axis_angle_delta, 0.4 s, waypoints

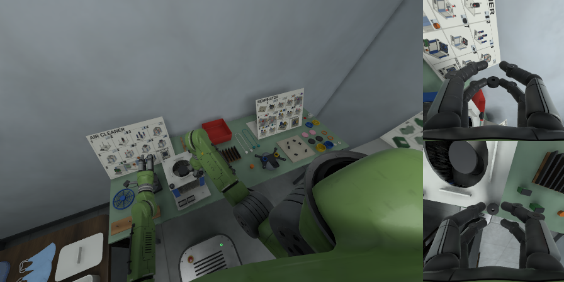R 447 -100 197, 0 0 -100, 33 -94 0, 26, tips 18 -21 146, 18 21 146, -18 21 146, -18 -21 146. L 579 141 247, 99 -12 -4, 2 -17 98, 19, tips 19 17 147, 18 -18 147, -18 -18 146, -18 18 146. Base. Head -21 52. Camera 103 -26 883, 58 -22 -78, -35 -94 0

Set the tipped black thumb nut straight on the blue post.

right position: 0.0 0.0 0.0; gripper: 2.6; thumb: 0.0 0.0 0.0; index: 0.0 0.0 0.0; middle: 0.0 0.0 0.0; ring: 0.0 0.0 0.0
left position: 0.3 -1.1 -0.7; rotation: 0.85 -0.33 -0.41 30.8; gripper: 2.0; thumb: 0.0 0.0 0.0; index: 0.0 0.0 0.1; middle: 0.0 0.7 -0.2; ring: 0.0 -0.6 -0.1
base: 0.0 0.0 0.0
head: 0.1 0.0
